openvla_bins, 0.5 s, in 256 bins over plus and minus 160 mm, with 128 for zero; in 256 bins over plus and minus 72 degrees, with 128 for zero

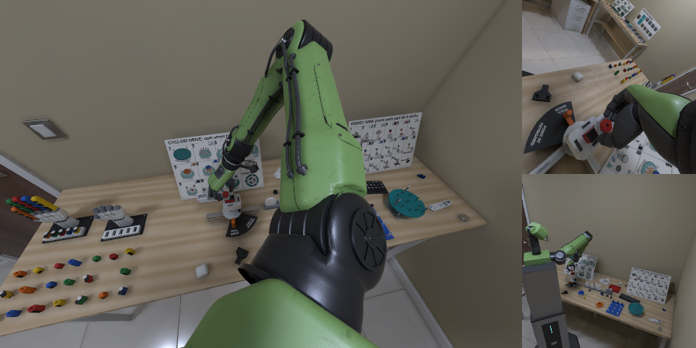R -138 74 674, 2 54 84, -83 48 -29, 31, tips 15 24 125, 24 70 125, 7 69 125, -10 40 66. Base. Head -58 50. Camera 757, 0 -64 -77

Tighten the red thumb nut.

128 128 128 128 128 128 40 128 135 128 128 121 129 128 121 129 128 128 128 128 128 128 128 128
